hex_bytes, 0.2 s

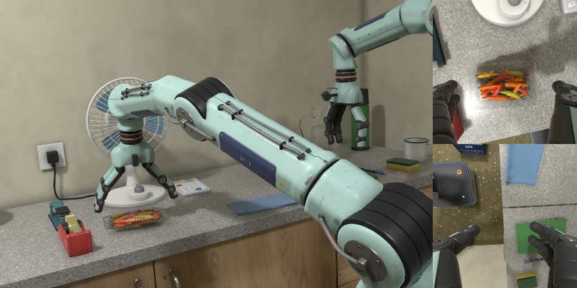R 375 287 1388, 0 100 0, -36 0 93, 99, tips 0 -61 177, 15 60 178, -15 60 178. L -247 385 1239, -6 98 19, 95 0 30, 152, tips 0 104 169, 15 -102 171, -15 -103 171. Camera 457, -1 19 98, 100 7 0

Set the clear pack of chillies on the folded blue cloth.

8008008008008008005938008008008008008008008008007EB7FF7FF7F57F9816009800800800800800800800800800
